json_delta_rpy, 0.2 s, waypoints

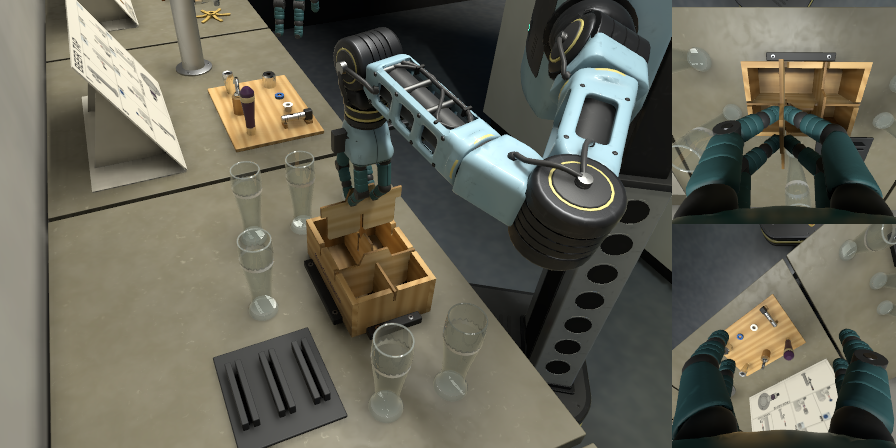R 558 -55 1083, 0 0 -100, 0 100 0, 112, tips 19 -66 131, 19 66 131, -19 66 131, -19 -66 131. L 362 313 964, 0 -2 -100, -56 83 -2, 0, tips 19 5 130, 19 -9 130, -19 -9 130, -19 5 130. Camera 265 959 1486, 16 -73 -67, -98 -21 0

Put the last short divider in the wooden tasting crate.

{"right": {"position": {"x": 0.0, "y": 0.4, "z": -0.1}, "rotation": {"roll": 0.0, "pitch": 0.0, "yaw": -0.1}, "index": {"index_x": 0.0, "index_y": -0.1, "index_z": 0.0}}, "left": {"position": {"x": -0.1, "y": 2.5, "z": -17.7}, "rotation": {"roll": 0.0, "pitch": 0.1, "yaw": -0.9}, "thumb": {"thumb_x": 0.0, "thumb_y": -18.1, "thumb_z": -10.0}, "index": {"index_x": 0.0, "index_y": 28.8, "index_z": -18.2}, "middle": {"middle_x": 0.0, "middle_y": 28.7, "middle_z": -18.2}, "ring": {"ring_x": 0.0, "ring_y": -26.6, "ring_z": -17.8}}}
